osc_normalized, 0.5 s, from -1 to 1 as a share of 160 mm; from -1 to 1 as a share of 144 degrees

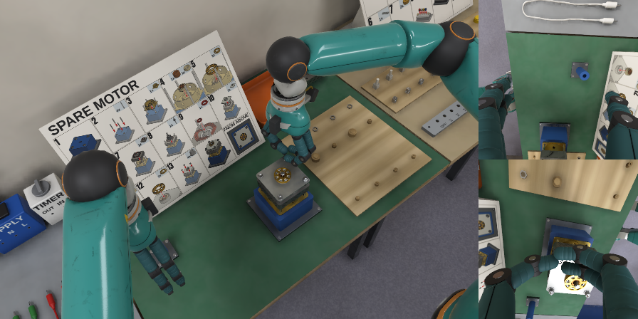R 547 -94 129, -5 9 -99, -100 0 5, 0, tips 0 -8 129, 12 3 128, -12 11 131. L 596 225 172, 0 0 -100, 97 -25 0, 126, tips 0 76 146, 12 -74 147, -12 -74 147. Base. Camera 277 262 778, 44 -36 -82, -75 -65 -11

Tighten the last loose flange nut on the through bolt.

[0.017, -0.001, -0.002, 0.006, -0.012, 0.136, 0.94, 0.000, -0.055, 0.022, 0.000, 0.025, 0.002, 0.000, 0.056, 0.023, 0.000, 0.000, 0.000, 0.000, 0.000, 0.000, -0.99, 0.000, 0.000, 0.000, 0.000, 0.000, 0.000, 0.000, 0.000, 0.000, 0.000, 0.000, 0.000]
